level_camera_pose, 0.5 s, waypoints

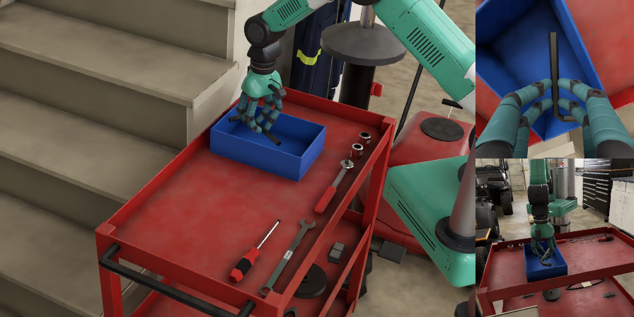R 89 860 1359, 0 100 0, -85 0 -53, 7, tips 18 -11 146, 18 12 146, -18 13 146, -18 -11 146. Camera 1713, 3 58 81, 100 -4 0
R522715590500600500415500447007t500500500i500500500m500500500r500500500

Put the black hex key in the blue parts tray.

R522718590500600500415500447000t500517492i500476488m500475488r500525487
